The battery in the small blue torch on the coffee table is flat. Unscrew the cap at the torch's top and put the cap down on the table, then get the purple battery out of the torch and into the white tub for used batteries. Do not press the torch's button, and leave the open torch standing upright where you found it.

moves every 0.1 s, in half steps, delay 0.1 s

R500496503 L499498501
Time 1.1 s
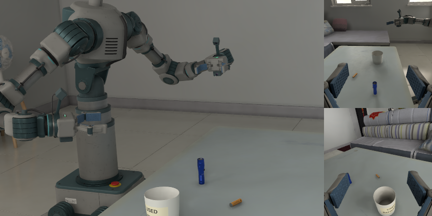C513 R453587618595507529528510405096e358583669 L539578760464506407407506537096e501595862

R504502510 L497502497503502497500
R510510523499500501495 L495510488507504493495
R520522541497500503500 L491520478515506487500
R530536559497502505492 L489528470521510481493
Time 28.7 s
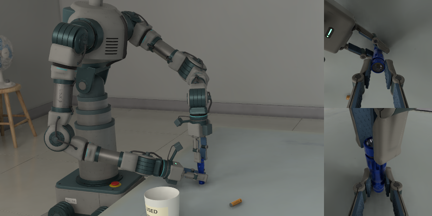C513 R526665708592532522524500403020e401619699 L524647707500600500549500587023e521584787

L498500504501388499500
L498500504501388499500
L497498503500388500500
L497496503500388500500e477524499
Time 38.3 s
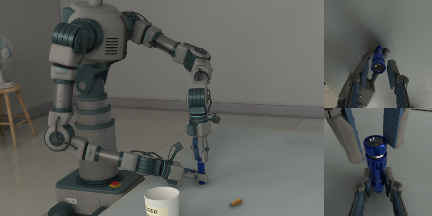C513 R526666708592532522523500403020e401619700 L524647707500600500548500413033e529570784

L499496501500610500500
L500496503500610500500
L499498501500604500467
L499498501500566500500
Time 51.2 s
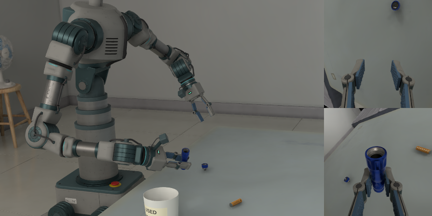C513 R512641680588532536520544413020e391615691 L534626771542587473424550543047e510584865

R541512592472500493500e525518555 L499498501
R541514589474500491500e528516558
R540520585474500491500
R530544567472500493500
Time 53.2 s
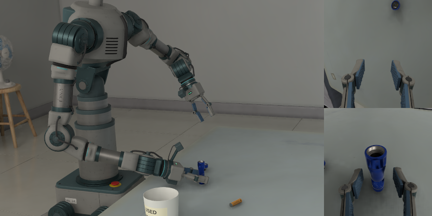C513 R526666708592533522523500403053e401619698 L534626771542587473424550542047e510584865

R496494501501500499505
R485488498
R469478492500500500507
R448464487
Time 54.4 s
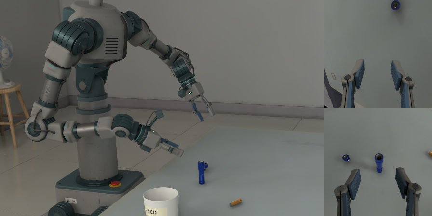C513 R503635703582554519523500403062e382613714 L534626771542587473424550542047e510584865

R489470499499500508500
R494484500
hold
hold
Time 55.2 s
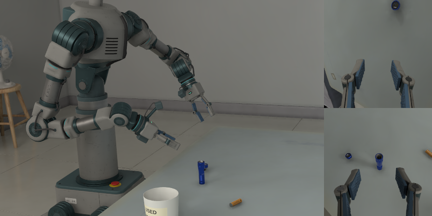C513 R501631702579558519523500403062e382614715 L534626771542587473424550542047e510584865

hold
hold
hold
hold
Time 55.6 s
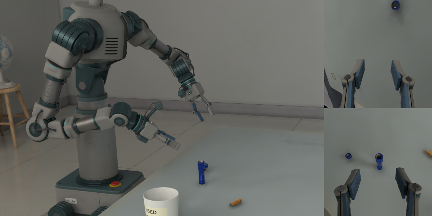C513 R501631702579558519523500403062e382614715 L534626771542587473424550542047e510584865

done
